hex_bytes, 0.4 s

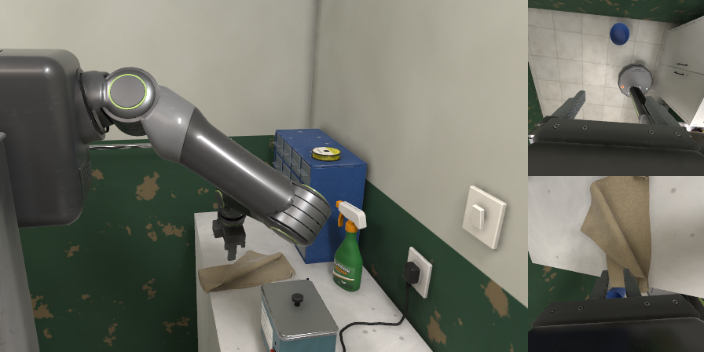R -75 590 1052, -6 93 37, 29 37 -88, 27. L -818 205 902, 0 100 0, 98 0 22, 110. Camera 1576, 1 34 94, 100 -3 0

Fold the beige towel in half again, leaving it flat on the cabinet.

AB64F697A53E78E709B8D7FE8027FF800800800000
